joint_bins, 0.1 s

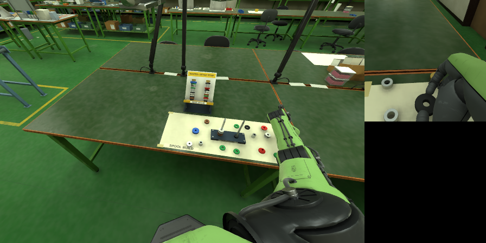R joints 24 50 43 -76 127, 381 -744 31, 27 -35 -90, -80 -60 0, 16, tips 17 24 107, 18 67 108, 6 43 68, -10 41 61. Torso joints 649. Base. Head -18 48. Camera 125 -25 663, 64 -21 -74, -31 -95 0

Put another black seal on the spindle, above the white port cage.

127 126 142 119 123 3 128 128 128 128 128 128 128 128 127 128 128 127 128 128 128 128 128 128
